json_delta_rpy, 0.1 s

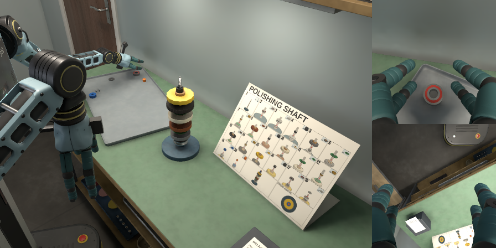R 339 -331 353, 0 0 -100, 0 100 0, 112, tips 19 -66 131, 19 66 131, -19 66 131, -19 -66 131. L 496 733 71, 67 55 -50, 63 -77 0, 52, tips 19 34 131, 19 -34 131, -19 -35 131, -19 35 131. Base. Camera 453 -816 812, 16 78 -60, 98 -20 0

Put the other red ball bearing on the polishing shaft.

{"left": {"position": {"x": 0.2, "y": 0.6, "z": -8.8}}}
